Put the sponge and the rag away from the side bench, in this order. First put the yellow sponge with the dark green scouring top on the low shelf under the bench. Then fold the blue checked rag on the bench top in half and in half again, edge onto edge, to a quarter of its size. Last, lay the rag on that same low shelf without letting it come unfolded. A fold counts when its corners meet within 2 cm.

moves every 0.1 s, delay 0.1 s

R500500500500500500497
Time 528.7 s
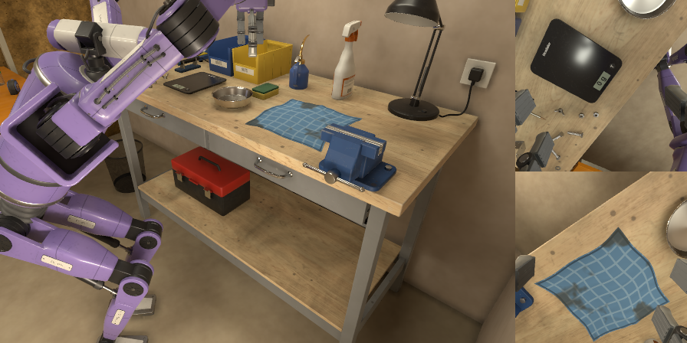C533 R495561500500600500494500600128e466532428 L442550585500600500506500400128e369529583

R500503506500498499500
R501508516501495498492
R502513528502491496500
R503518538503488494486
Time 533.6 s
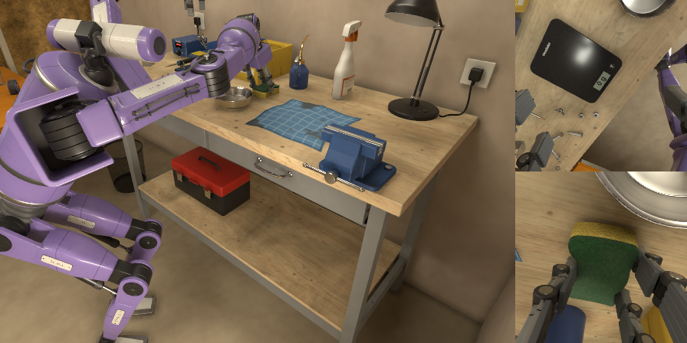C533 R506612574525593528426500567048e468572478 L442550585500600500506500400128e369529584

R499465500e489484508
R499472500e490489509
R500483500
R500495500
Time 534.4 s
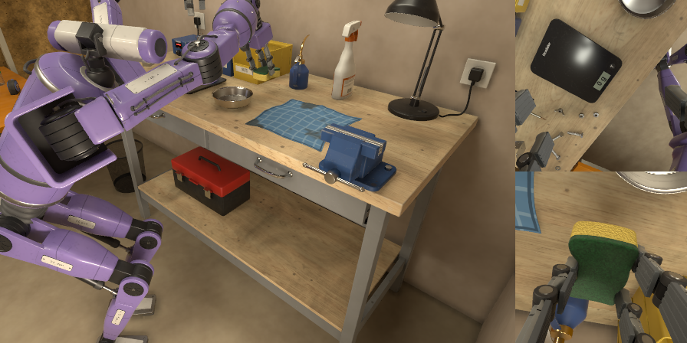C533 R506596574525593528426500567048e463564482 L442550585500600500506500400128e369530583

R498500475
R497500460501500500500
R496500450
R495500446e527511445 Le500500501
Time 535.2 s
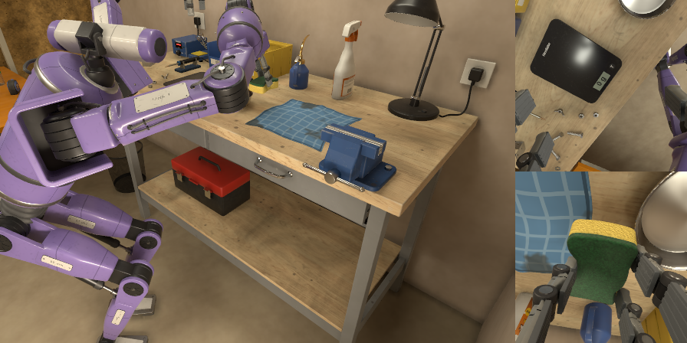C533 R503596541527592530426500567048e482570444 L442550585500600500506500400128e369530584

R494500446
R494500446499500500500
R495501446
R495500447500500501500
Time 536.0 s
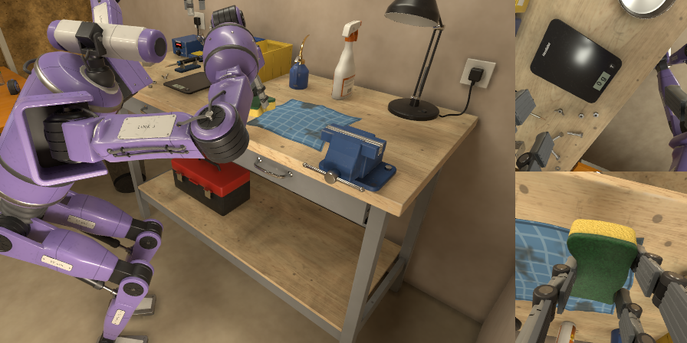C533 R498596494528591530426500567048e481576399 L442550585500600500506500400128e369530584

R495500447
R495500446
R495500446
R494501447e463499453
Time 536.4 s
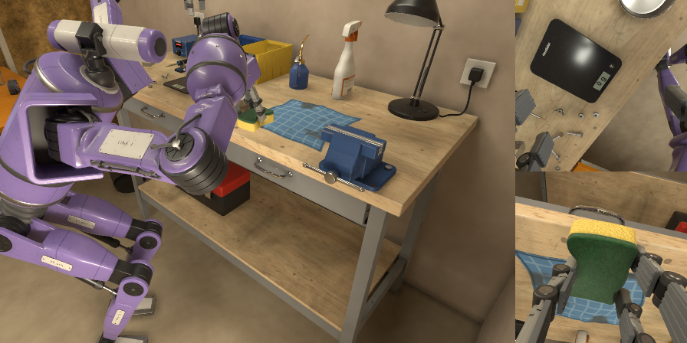C533 R496596470528591531426500567048e470579377 L442550585500600500506500400128e369530584

R494502447500500500500e456497453
R495508448e450496454
R495516451
R496528458500500500500
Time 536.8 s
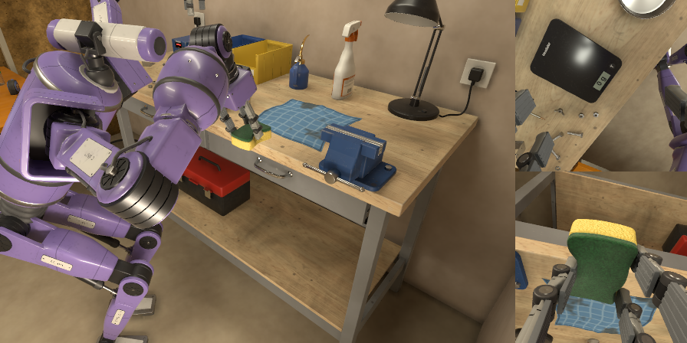C533 R493598447529591531426500567048e451578356 L442550585500600500506500400128e369530584

R497538467
R498545479
R499549488
R500552495
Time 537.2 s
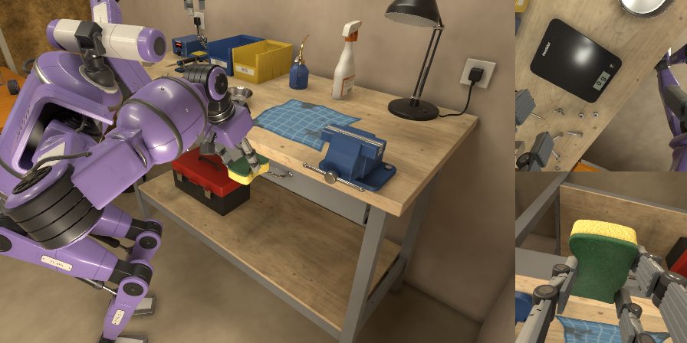C533 R492613432529590532426500567048e429574344 L442550585500600500506500400128e369530584

R500553499
R500553500
R500553500
R499553500e507515501
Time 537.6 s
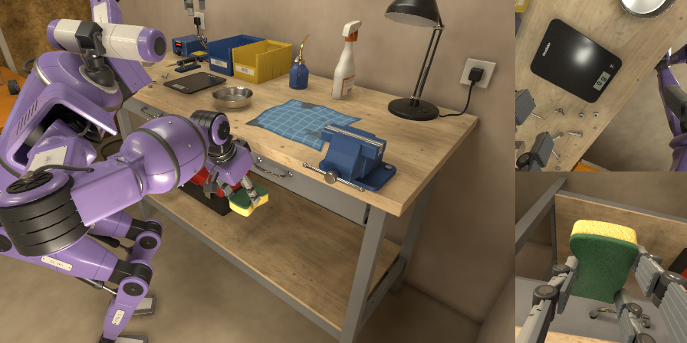C533 R492637431529591531426500567048e427577342 L442550585500600500506500400128e369530584

R500553501e509519501
R501552501e509526501 Le500500500
R500553500
R500553500
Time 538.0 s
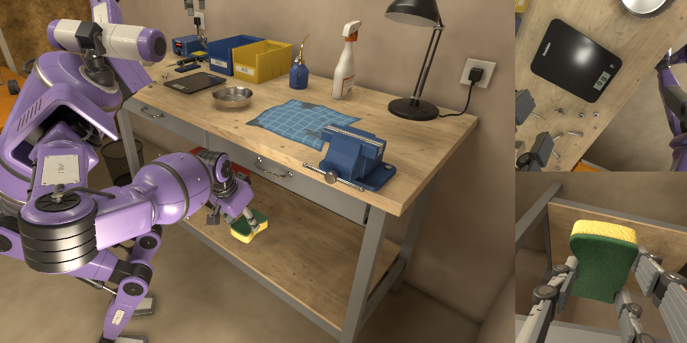C533 R492661431528591531426500567048e430586342 L442550585500600500506500400128e369530584

R500553501
R500553501
R501553500
R501553500
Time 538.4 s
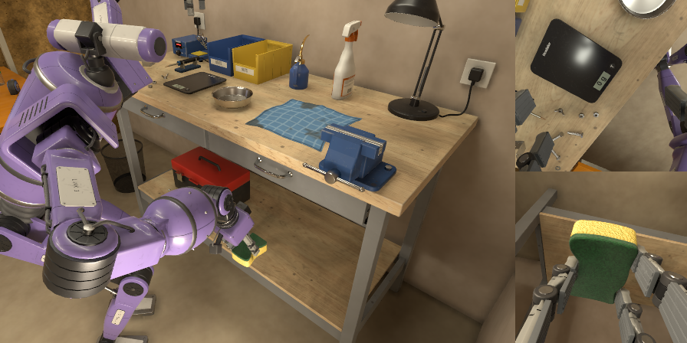C533 R492684431528591531426500567048e433601343 L442550585500600500506500400128e369530584

R500553501
R500553502
R500553503e502535511
R500553507
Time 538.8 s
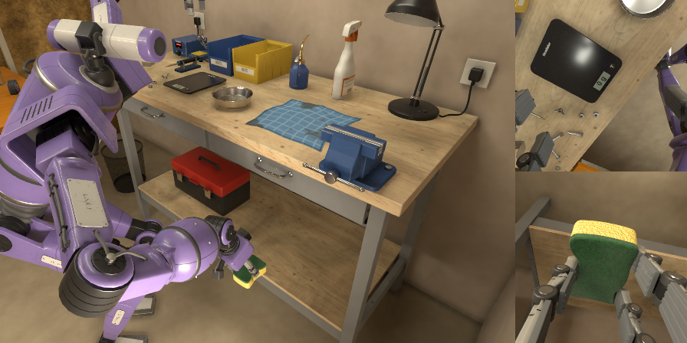C533 R492708431528591532426500567048e433617346 L442550585500600500506500400128e369530584

R500551512
R499548521
R498544528
R496538536499501500500
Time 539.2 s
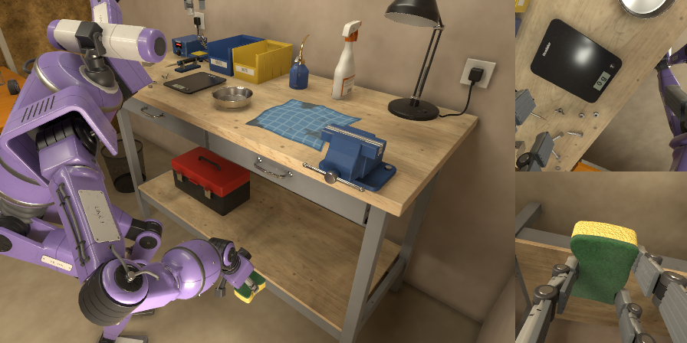C533 R491730436528591532426500567048e434634354 L442550585500600500506500400128e369530584

R496532542
R496524548499500500500
R496519550
R495515552
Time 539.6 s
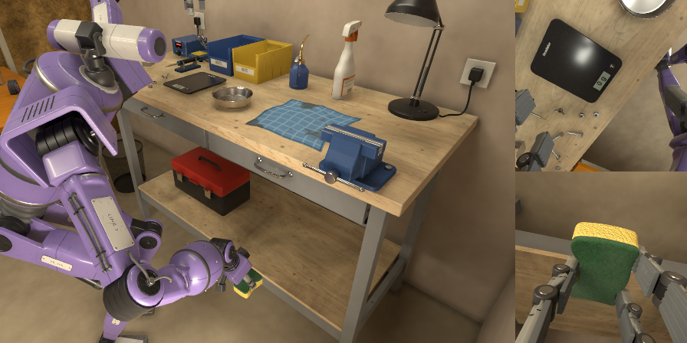C533 R489745454528591531426500567048e436651368 L442550585500600500506500400128e369530584

R494514552500500501500
R495513552499500501500
R495513551
R494513551e511513545
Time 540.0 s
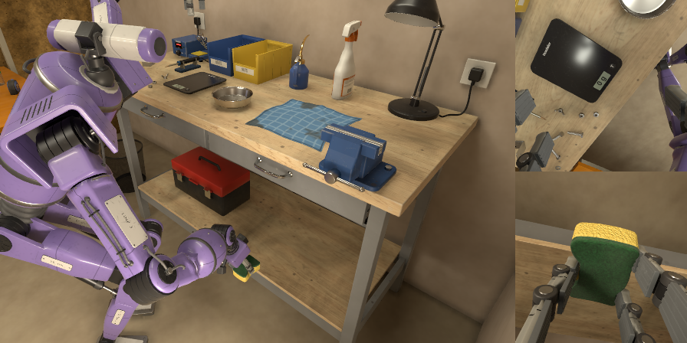C533 R487752476527592530426500567048e439663387 L442550585500600500506500400128e369530584

R494513550e511509546
R495512551500500500500e512506549
R494513551499500501500e512504551
R494513551e507503553
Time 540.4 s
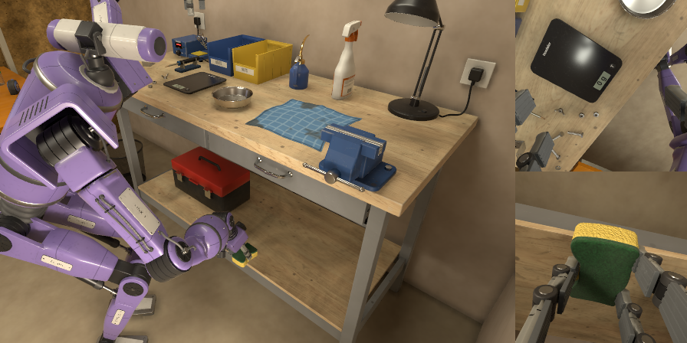C533 R485758499527592529426500567048e444668408 L442550585500600500506500400128e369530584

R494513551e506499555
R494512551e504495558
R494513548500500501500e501492560
R495516540e496492556
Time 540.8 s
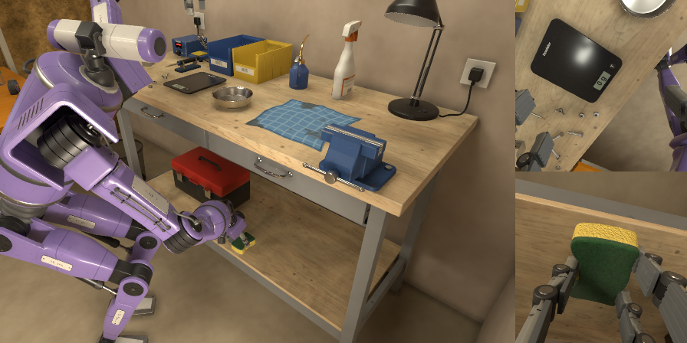C533 R482764522526592528426500567048e447667433 L442550585500600500506500400128e369530584

R497519530e492492550
R498521516500500500500e488496539
R499520506e486498529
R499518500e487499523
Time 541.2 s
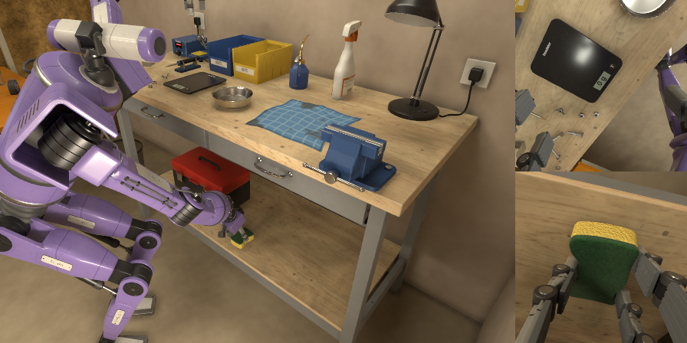C533 R481773536525593528426500567048e443664455 L442550585500600500506500400128e369530584

R500512500e489498518
R501506499e494499510
Re498500504
hold
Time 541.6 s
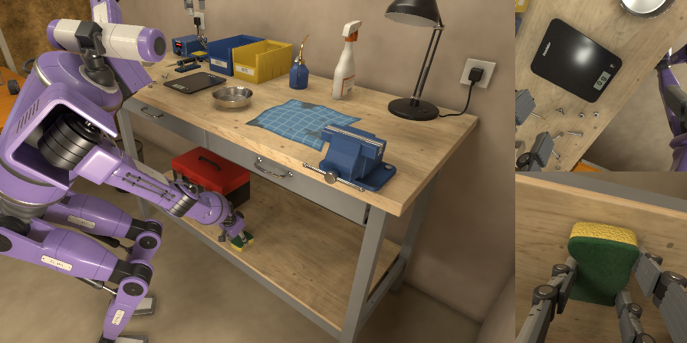C533 R481778536525592528426500567048e439663463 L442550585500600500506500400128e369530584

R500502499499500500497
hold
R500501499
R500500500
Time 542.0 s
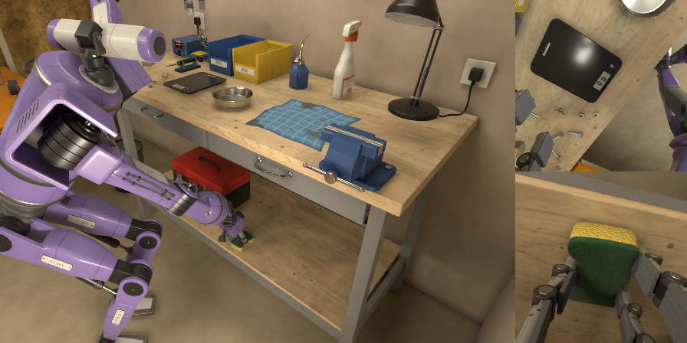C533 R481778536525593528426500567048e438663464 L442550585500600500506500400128e369530584

hold
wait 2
R500501500500500500534
hold
hold
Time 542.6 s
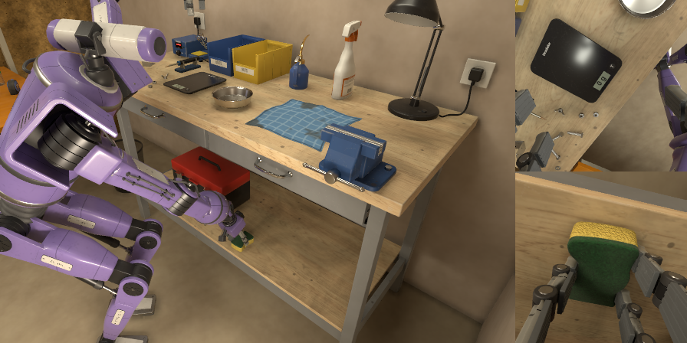C533 R481778536525593528426500567048e438663464 L442550585500600500506500400128e369530584

hold
hold
hold
hold
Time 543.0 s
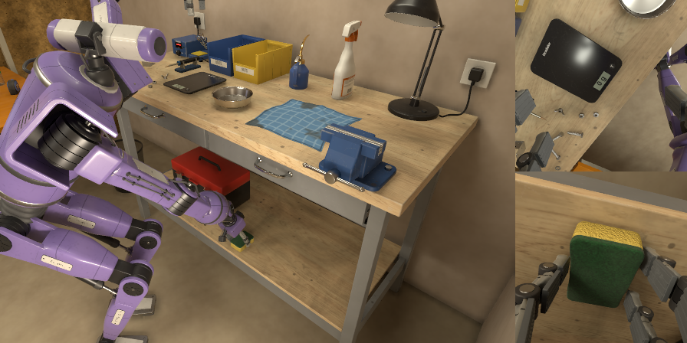C533 R481778536525593528426500567078e438663464 L442550585500600500506500400128e369530584

hold
hold
R498494497
R496486495
R496478490
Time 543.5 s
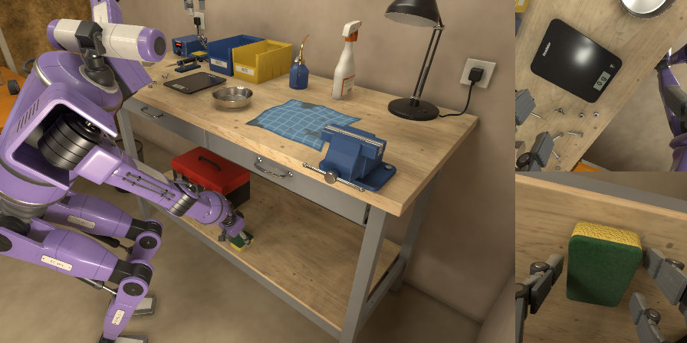C533 R480777536525593528426500567082e440663462 L442550586500600500506500400128e369530584

R494472487500500501496
R496471476
R500474465501500500492
R504479455
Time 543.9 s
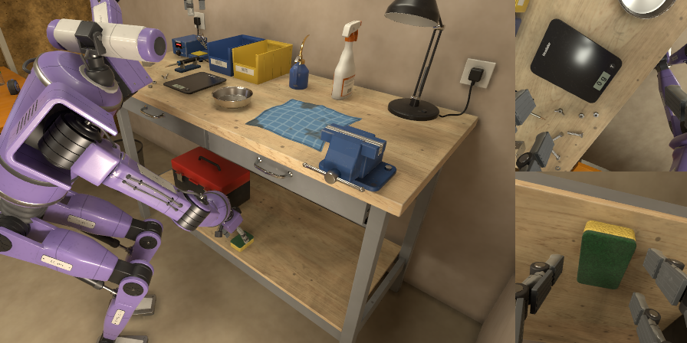C533 R478766530525593528426500567082e452661443 L442550585500600500506500400128e369530584

R506483451500500500495
R508485449500500500500
R507485448501500500495e506488446
R507485448
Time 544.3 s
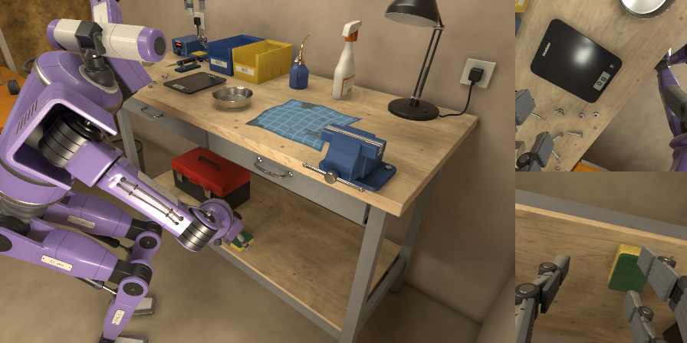C533 R481757509526592529426500567070e459657419 L442550585500600500506500400128e369530584

R507485448500500500496
R507485448500500500500
R507485448500500500495
R507485448
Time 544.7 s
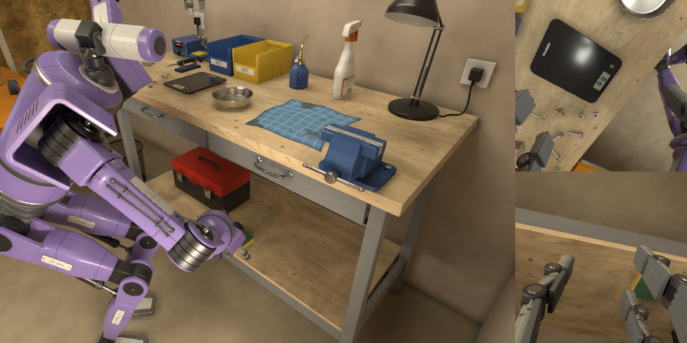C533 R484750486527592529426500567061e460649397 L442550585500600500506500400128e369530584

R507485448501500500496
R507485448501500499500
R507484449500500499495
R507480451
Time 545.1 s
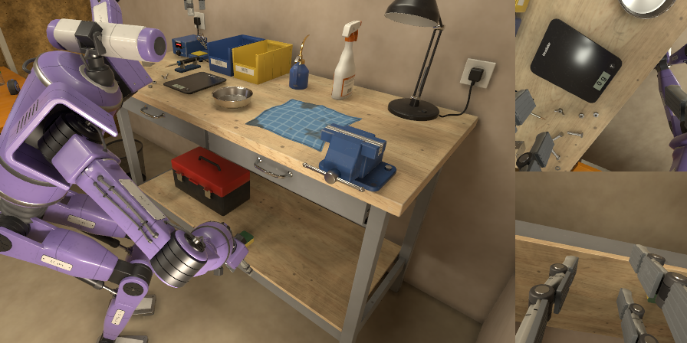C533 R487743463528591530426500567053e457638377 L442550585500600500506500400128e369530584

R507475454501500500496
R506469458
R505463463
R505457471
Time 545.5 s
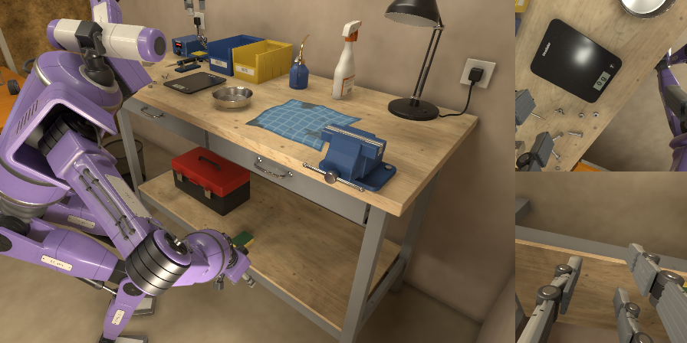C533 R489732443528591531426500567044e452622362 L442550585500600500506500400128e369530584

R503453479500500500500
R502449487e491457485
R501448493e492458489
R501447497
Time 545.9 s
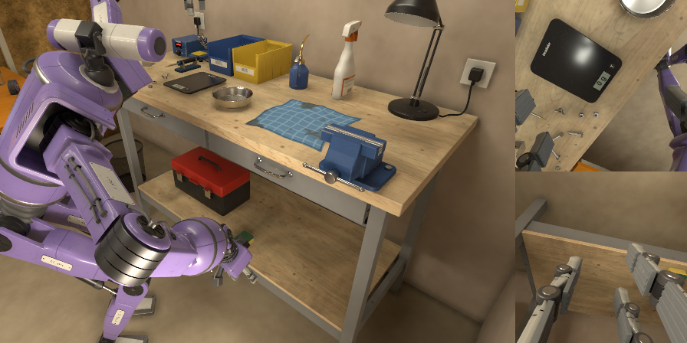C533 R491711433529590531426500567044e448602352 L442550585500600500506500400128e369530584

R501447500
R500447501
R500446501
R501446501
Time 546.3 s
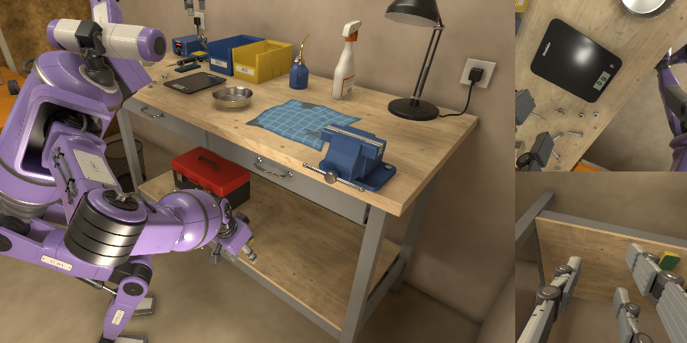C533 R491687432529590531426500567044e442587348 L442550585500600500506500400128e369530584

R501447501
R501447501
R500446501
R500446501
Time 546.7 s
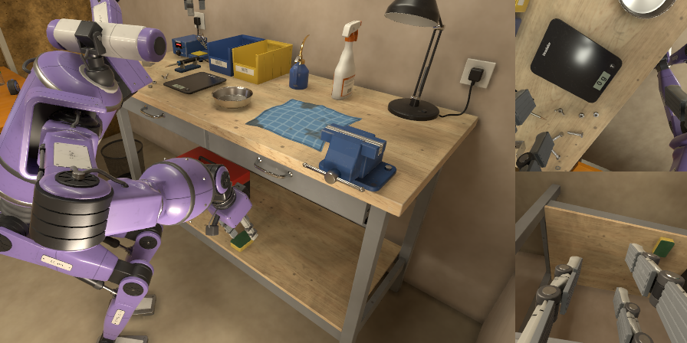C533 R491664432529590531426500568044e433576345 L442550585500600500506500400128e369530584

R501446501
R501446500
R501446500
R501446501
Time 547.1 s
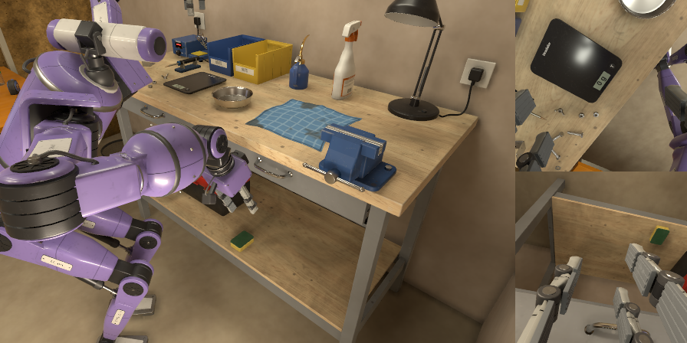C533 R491640432529590531426500567044e426570343 L442550585500600500506500400128e369530584

R501446501 L500501500500500500494
R501446501 L504508503498500500500
R503447502500501501500e507490505 L510518506495501499482e507518519
R508449508500506502500 L516530510491501498500e510527527
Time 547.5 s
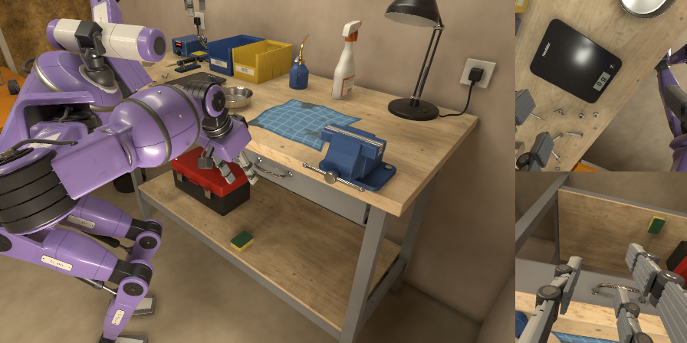C533 R491616431529590531426500567044e425567343 L443551586500600499506499400128e369530585

R513452513499511504500 L521539513489501498476e510527525
R517463516499514505500 L525542508489503499500e513523520
R520475518499516506500 L528540499490504500486
R522485518499518506500 L530538492492505500500
